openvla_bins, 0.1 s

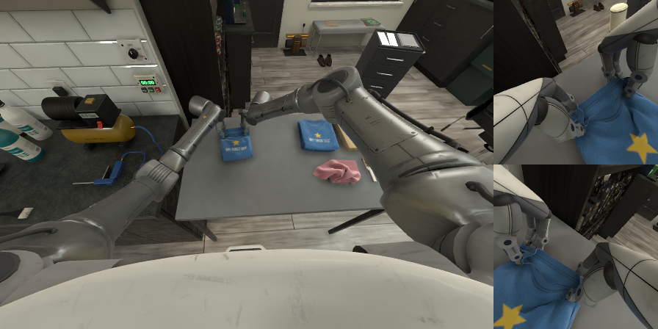R -15 -178 896, -15 75 65, -29 -66 69, 7, tips 16 34 136, 26 55 136, 7 60 137, -11 61 131. L -124 -161 883, 22 72 65, -2 67 -74, 8, tips 16 -35 136, 25 -60 136, 7 -59 137, -11 -57 132. Base. Camera 681, 0 -54 -84

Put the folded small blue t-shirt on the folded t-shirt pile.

128 128 128 128 128 128 0 128 128 128 128 129 128 128 127 128 128 127 128 128 128 128 128 128 128 0 128 128 128 128 130 128 128 126 128 128 129 128 128 128 128
